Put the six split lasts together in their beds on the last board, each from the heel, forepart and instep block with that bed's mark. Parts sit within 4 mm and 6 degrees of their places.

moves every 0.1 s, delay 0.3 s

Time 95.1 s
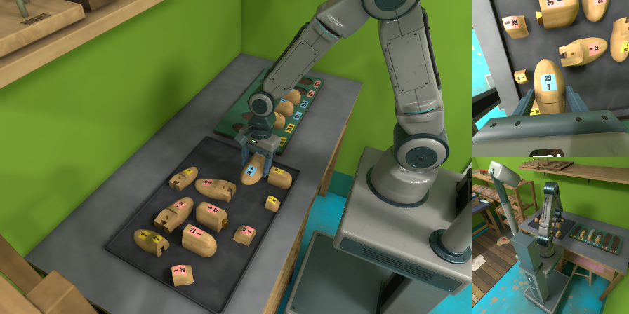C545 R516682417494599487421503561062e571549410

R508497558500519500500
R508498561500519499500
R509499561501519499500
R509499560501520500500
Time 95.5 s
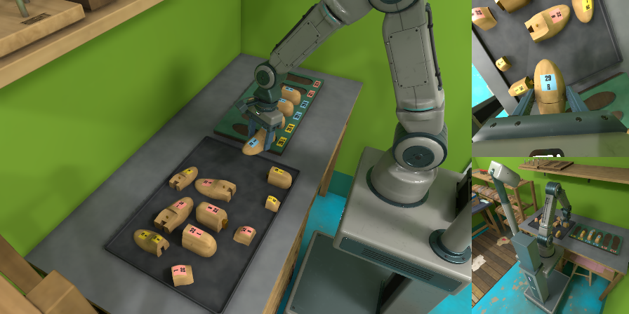C545 R519678440491599489440504580062e576547415

R510499558501520500500
R510499558500519500500
R510499557500519500500
R510499558500519500500
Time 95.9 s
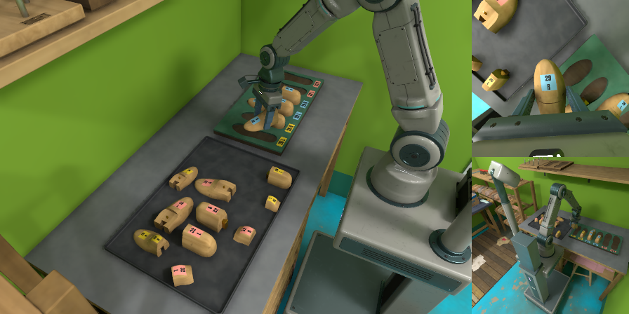C545 R523677465489599492465504594062e575550423

R510497558501519500500
R510496558501519500500
R510497557501520501500e491518522
R509499555500520501500e490520524
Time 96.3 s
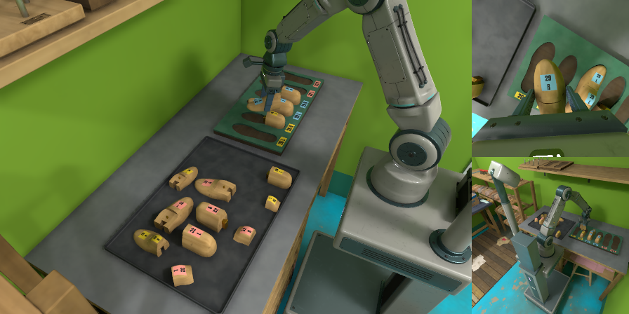C545 R528677489487599495492504600062e573555433

R508500555500519500500
R509502557501519500500
R509511554501518500500
R508519547500515500500
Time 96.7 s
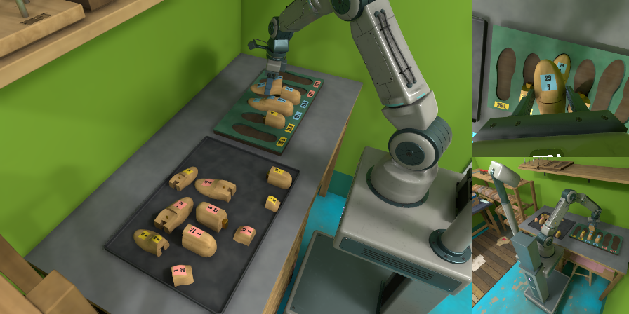C545 R531676513486599499521504598062e569563443

R505526531500510500500
R503528516501505500500
R501523505
R500516501
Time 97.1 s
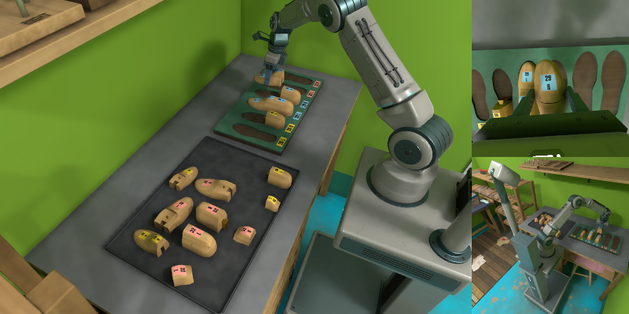C545 R535682534487599502543504590062e566575456

R500510499
R500505499
hold
R500500500
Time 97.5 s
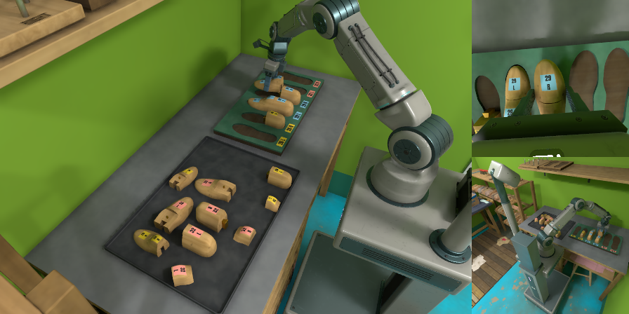C545 R535691537487599503546503589062e565582461

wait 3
R502500499
R502501499
R502501500
R502502500
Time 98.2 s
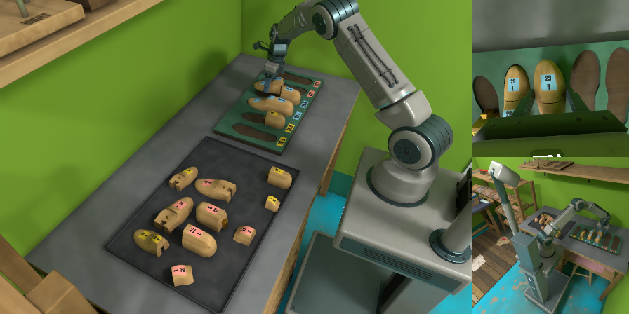C545 R535692536487599503545503589062e565582461

R502504499
R502505499
R501504500
R500503500
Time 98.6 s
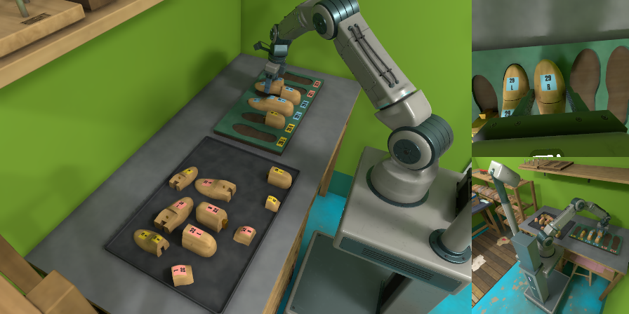C545 R536692536487599503545503589062e565582461

R500502499
R500503499
R500504500
R500505501
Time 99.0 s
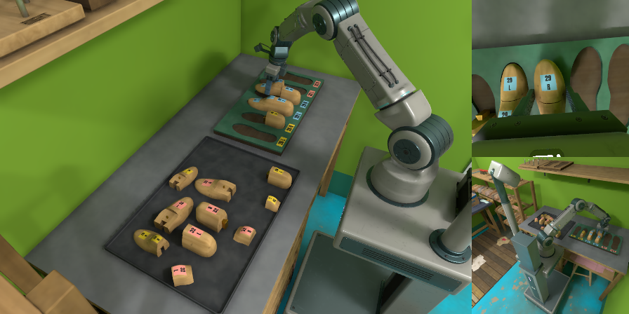C545 R536694536487599503545503589062e565583462

R500505500
R500505500
R500505500
R501505500
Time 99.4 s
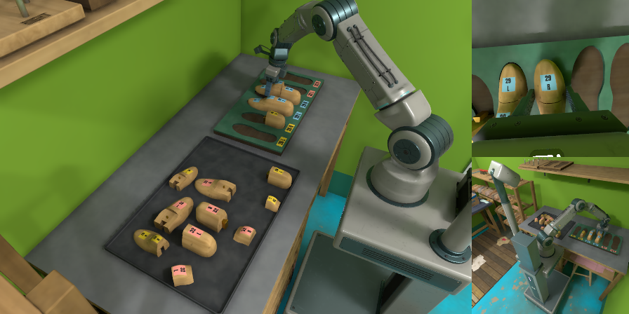C545 R537696536487599503545503589062e565584462

R501504499
R500504499
R500504500
R500504500
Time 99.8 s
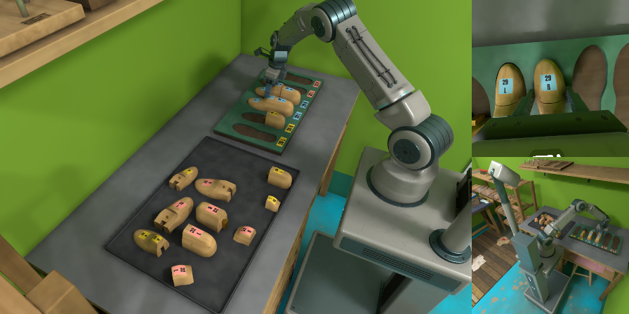C545 R537699536487599503545503589062e565585463

hold
hold
R500500500
hold
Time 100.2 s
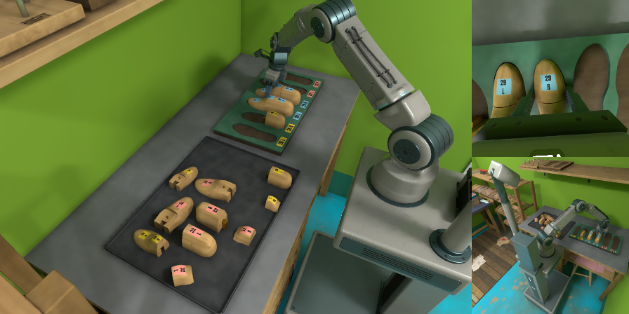C545 R537700536487599503545503589062e565586464

hold
hold
R500500500500500500515
R500500500500500500511
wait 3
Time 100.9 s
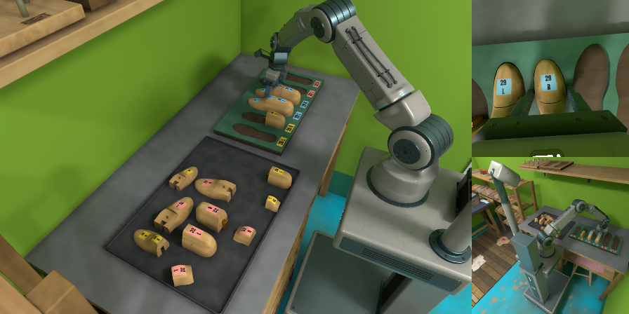C545 R537700536487599503545503589076e565586463

hold
R500494500
R500485499
R501471496
R501461491
R500460478
R500467463499500499500
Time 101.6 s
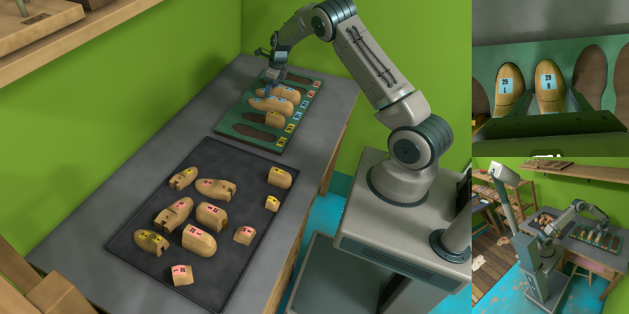C545 R537697536487599503545503589073e565584463

R500480448499501498500
R501492440498501498500
R499501435498500498500
R498504435499500498500
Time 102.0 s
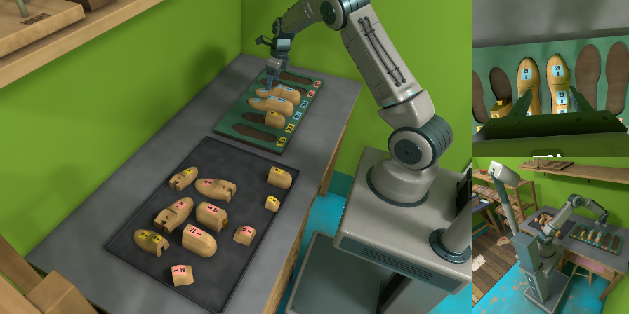C545 R537682527487599503545503589073e567571453

R499506435499500498500
R500506436499500498500e500483464
R500506436498501498500
R499506435498501498500
